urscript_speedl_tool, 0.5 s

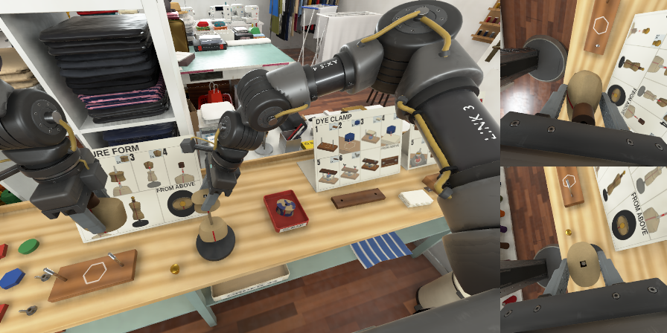R -114 411 315, -46 88 -12, -25 0 97, 47. L -293 341 222, 0 100 0, -28 0 96, 56. Base. Camera 656, 0 69 72, 100 0 0

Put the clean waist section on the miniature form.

speedl(in_tool([-0.054, -0.002, 0.106, 0.00, 0.00, 0.00]), a=5) # right
rq_move(170) # right
speedl(in_tool([0.000, 0.000, 0.000, 0.00, 0.00, 0.00]), a=5) # left
rq_move(149) # left
set_base([0.000, 0.000, 0.000])
